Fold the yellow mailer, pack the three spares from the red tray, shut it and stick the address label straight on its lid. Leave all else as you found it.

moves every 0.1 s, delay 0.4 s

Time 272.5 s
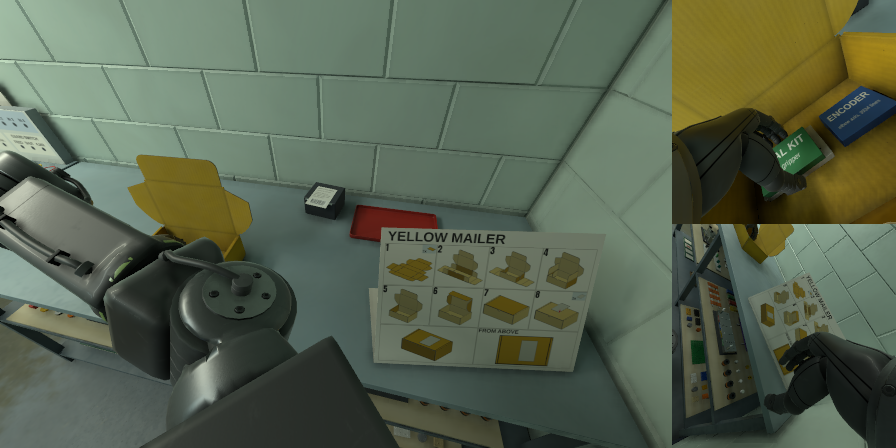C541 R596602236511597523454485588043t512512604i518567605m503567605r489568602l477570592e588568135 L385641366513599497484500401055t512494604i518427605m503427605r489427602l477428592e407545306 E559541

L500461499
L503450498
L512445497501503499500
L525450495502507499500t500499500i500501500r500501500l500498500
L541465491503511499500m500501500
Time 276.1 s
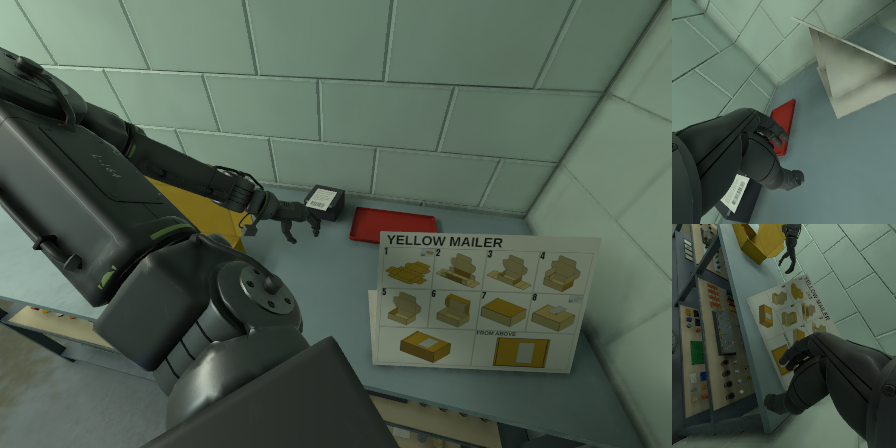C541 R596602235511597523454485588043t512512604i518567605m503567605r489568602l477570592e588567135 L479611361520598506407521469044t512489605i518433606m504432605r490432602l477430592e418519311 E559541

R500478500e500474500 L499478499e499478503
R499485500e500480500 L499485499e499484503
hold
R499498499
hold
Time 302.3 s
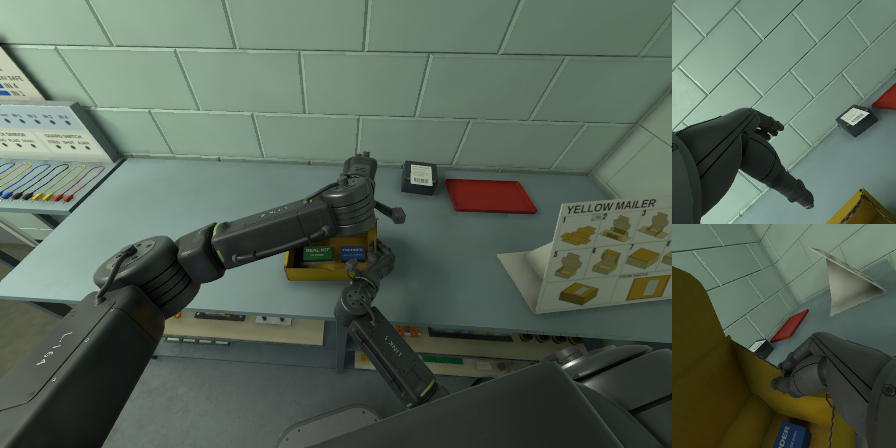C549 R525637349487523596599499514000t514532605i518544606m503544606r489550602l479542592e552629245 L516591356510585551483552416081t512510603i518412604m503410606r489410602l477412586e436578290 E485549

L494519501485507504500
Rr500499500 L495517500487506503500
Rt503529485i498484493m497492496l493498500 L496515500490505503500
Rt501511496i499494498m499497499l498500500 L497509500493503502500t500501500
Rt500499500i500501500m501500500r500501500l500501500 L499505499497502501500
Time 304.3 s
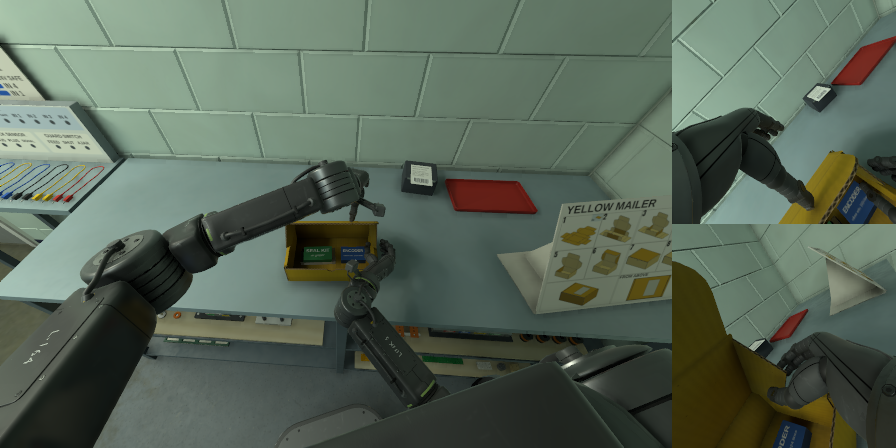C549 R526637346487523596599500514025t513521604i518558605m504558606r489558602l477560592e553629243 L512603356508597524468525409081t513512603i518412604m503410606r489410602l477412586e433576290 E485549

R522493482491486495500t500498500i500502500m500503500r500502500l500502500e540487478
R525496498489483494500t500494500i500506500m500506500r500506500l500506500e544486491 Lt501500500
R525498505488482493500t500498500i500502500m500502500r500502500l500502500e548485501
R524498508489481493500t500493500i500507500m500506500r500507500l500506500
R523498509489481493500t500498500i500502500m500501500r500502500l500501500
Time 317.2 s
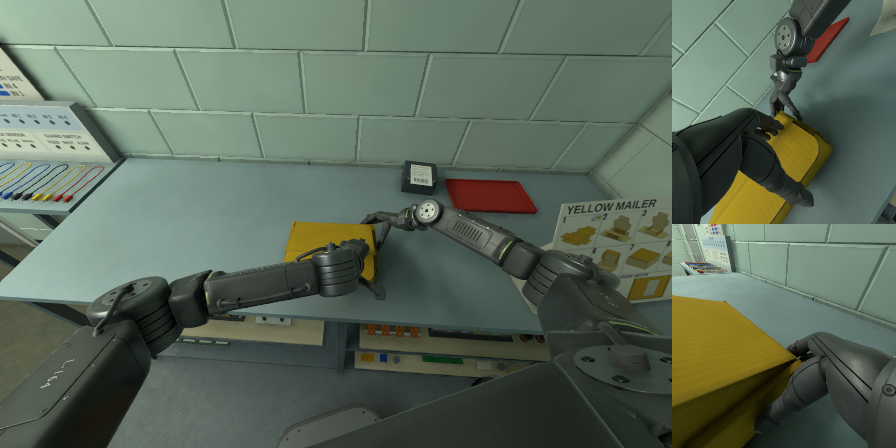C549 R525651367447581474457500590080t512490603i517589604m503589605r489590602l477588585e591593295 L511630326506599515464516408081t512510603i518410604m503410605r489410602l477412586e425592280 E485549

L484488490521503491500e473512475
L484488490521503490500e474512473
L484489490521503490500e476512472
L484490490521503490500
L485492491521502490500
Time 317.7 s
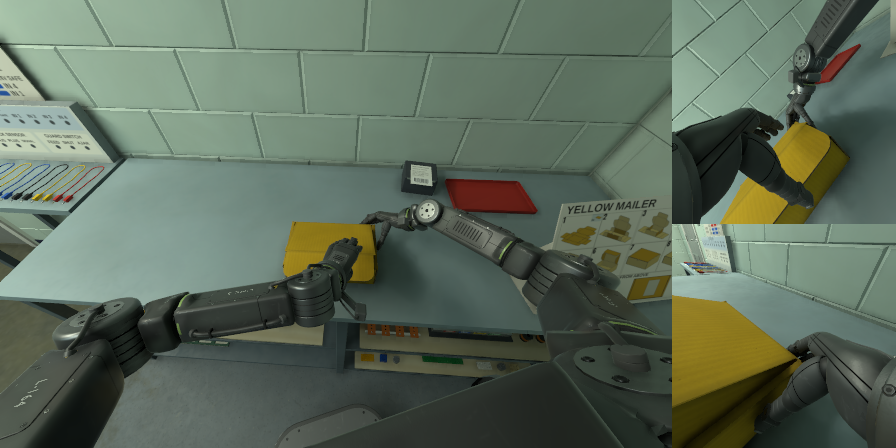C549 R525651367447581474457500590080t512490603i517589604m503589605r489590602l477588585e591593295 L505625324519589541464545418081t512510603i518410604m503410605r489410602l477412586e414597271 E485549

L486494491521502490500
L487498491521502490500
L487503491521502490500
L489511491521501490500e499518469
L491519491521501490500
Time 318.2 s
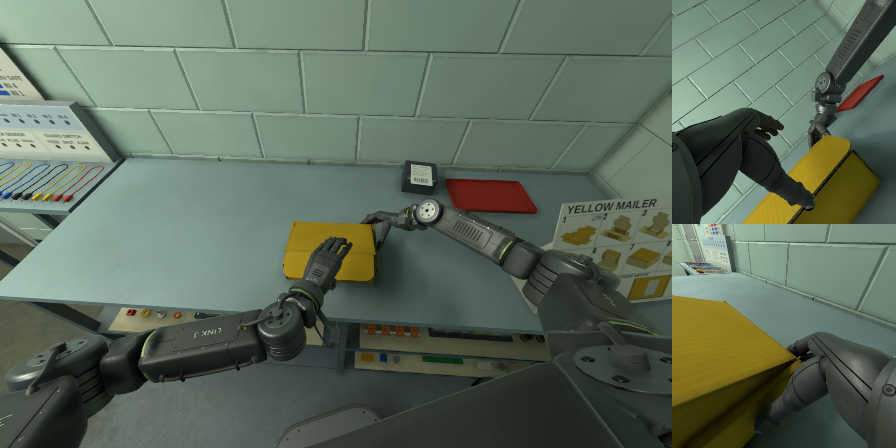C549 R525651367447581474457500590080t512490603i517589604m503589605r489590602l477588585e592593295 L500620322531572562470570435081t512510603i518410604m503410605r489410602l477412586e405603258 E485549

L494522497521501490500
L496521504520501490500
L498512515517501491500
L499502524514501493500
L500488525507500497500
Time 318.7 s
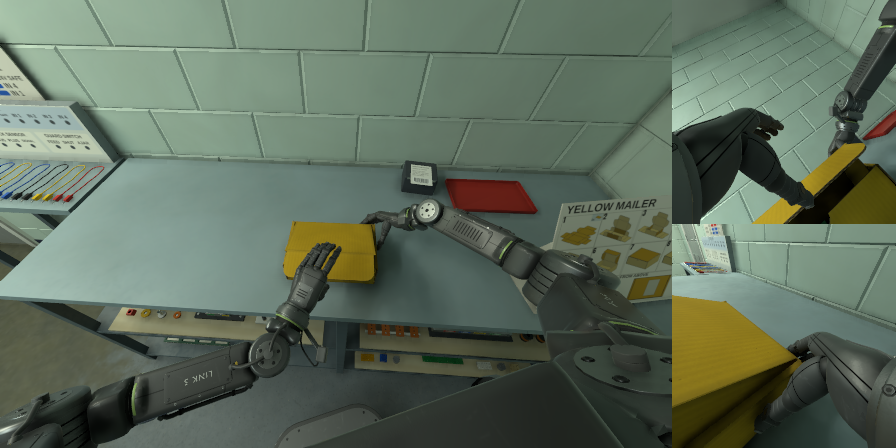C549 R525651367447581474457500590080t512490603i517589604m503589605r489590602l477588585e592593295 L495624320541541581482591463081t512510603i518410604m503410605r489410602l477412586e405611246 E485549

L501476520500500500500
L501468515495500503500
L501465513493500504500
L501466515492500504500
L502467517492500504500
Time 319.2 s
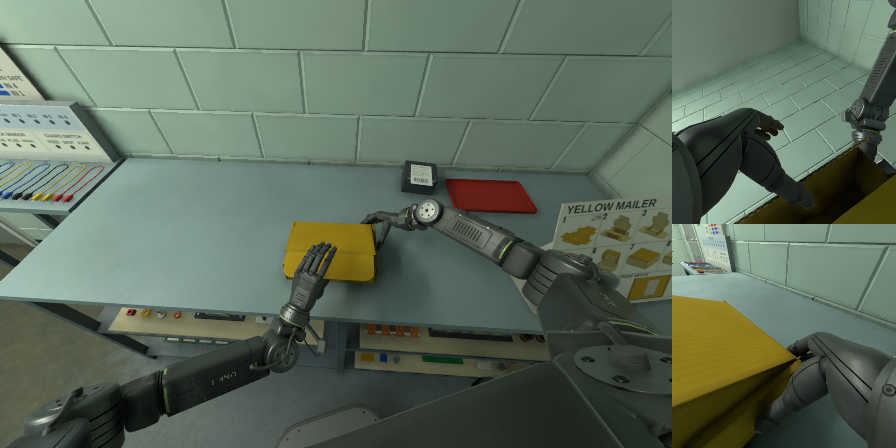C549 R525651367447581474457500590080t512490603i517589604m503589605r489590602l477588585e591593295 L495624327545523586489597480081t512510603i518410604m503410605r489410602l477412586e410611251 E485549

L502468519492500504500
L503469521492500504500
L503471522492500504500e499480525
L502473523493500504500
L502476521495500503500
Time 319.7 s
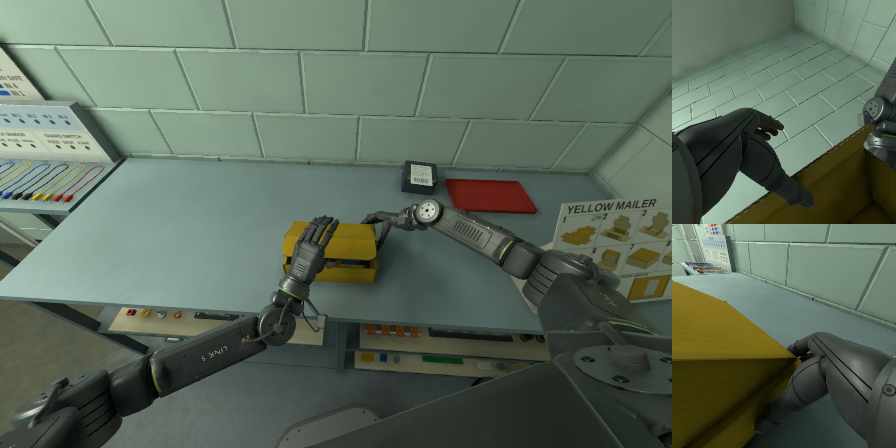C549 R525651367447581474457500590080t512490603i517589604m503589605r489590602l477588585e592593295 L496610335543535583484594469081t512510603i518410604m503410605r489410602l477412586e408608255 E485549

L501480517496500502500
L500486504496500502500
L499491490496500502500
L499494476494500503500
L500496467493500504500t501499500e487487501
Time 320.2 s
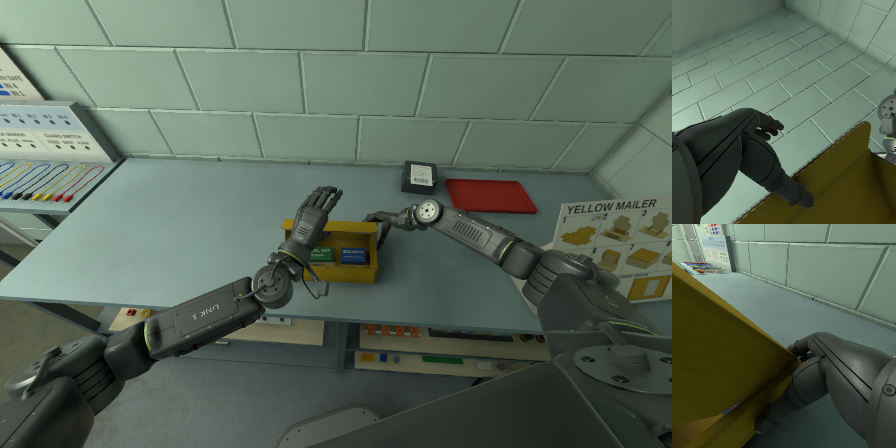C549 R525651367447581474457500590080t512490603i517589604m503589605r489590602l477588585e592593295 L497600345541545579479589460081t512511603i518410604m503410605r489410602l477412586e408599265 E485549

L505498472489498505500
L510503482485495506500t500500501
L516507494482494507500
L518510502481493508500t500501500
L518511505481492508500
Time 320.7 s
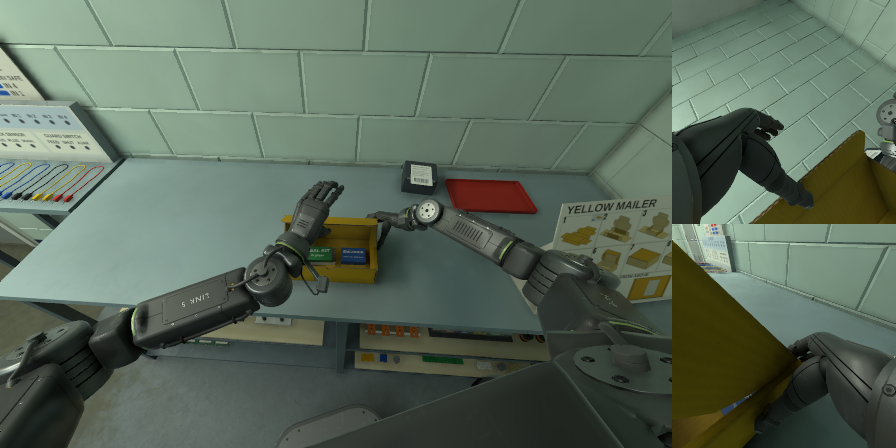C549 R525651367447581474457500590080t512490603i517589604m503589605r489590602l477588585e592593295 L497596337538555574475583451081t513510603i518410604m503410605r489410602l477412586e404594267 E485549

L518511506481492508500
L518511506481492508500e532486525
L518511506481492508500e534485524
L516509505482493507500
L514507504485494506500
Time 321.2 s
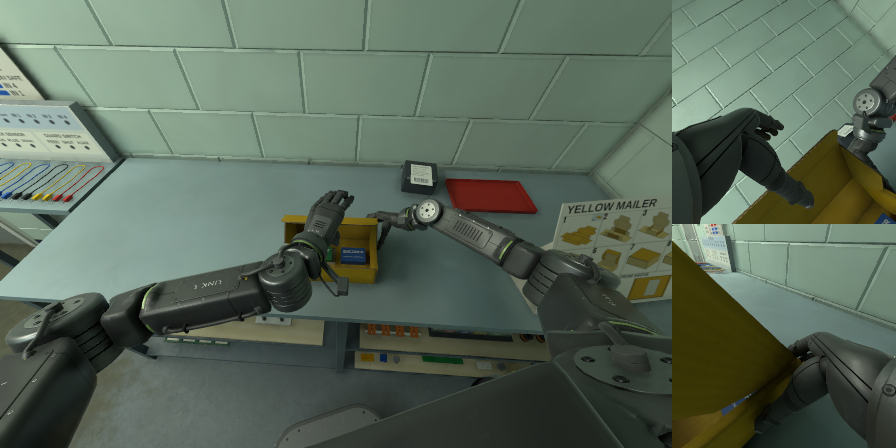C549 R525651367447581474457500590080t512490603i517589604m503589605r489590602l477588585e592593295 L504601337525575561474566430081t513511603i518410604m503410605r489410602l477412586e414589277 E485549

L509504502
L504501500496498502500
hold
hold
hold
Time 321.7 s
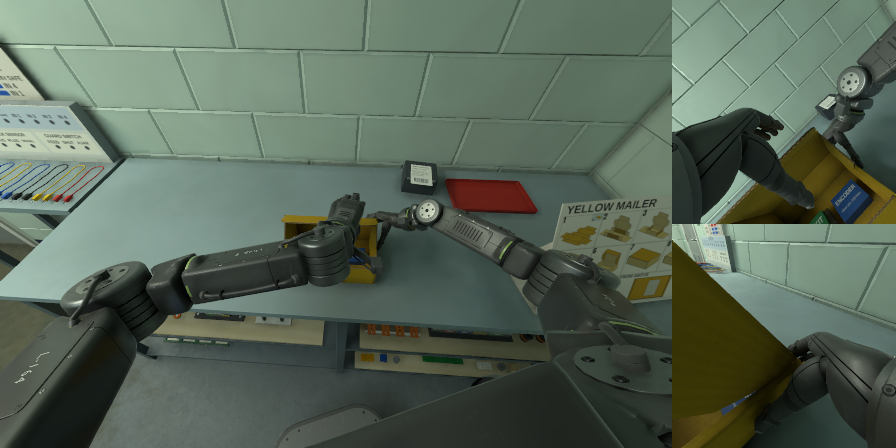C549 R525651367447581474457500590080t512490603i517589604m503589605r489590602l477588585e591593295 L510606339511590541477543413081t513511603i518410604m503410605r489410602l477412586e426585285 E485549

hold
hold
hold
L499499500
hold
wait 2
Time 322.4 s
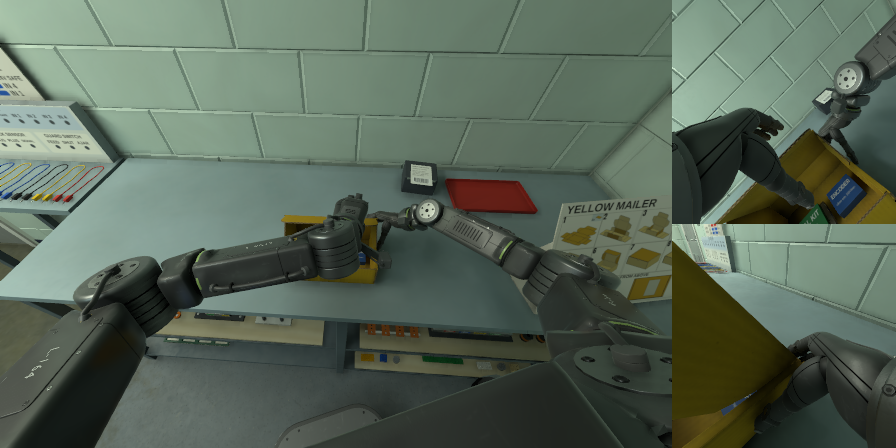C549 R525651367447581474457500590080t512490603i517589604m503589605r489590602l477588585e591593295 L511606339510591539477541412081t513511603i518410604m503410605r489410602l477412586e427584285 E485549

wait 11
L499500499499500500500
L500500502496500501500
R499499497 L501500506493500502500
R499499496 L503500510489501503500e509482510
R500499496 L504500512486501503500e511474513
L503499511489501502500e509476511
